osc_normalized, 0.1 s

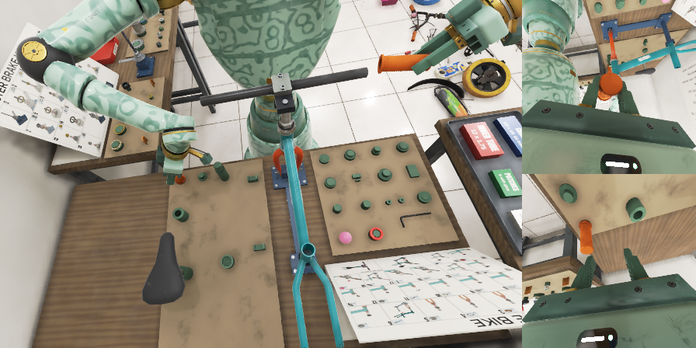R 393 -359 166, 4 -51 -86, 100 0 5, 52. L 355 283 400, 2 -70 -71, 93 -25 27, 31. Base. Camera 746 -36 787, -44 -7 -90, 10 99 -13

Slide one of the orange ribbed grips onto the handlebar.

[-0.099, 0.017, -0.070, -0.116, 0.024, -0.001, 0.06, -0.039, 0.017, -0.039, -0.003, 0.108, 0.106, 0.62, 0.000, 0.000, 0.000]
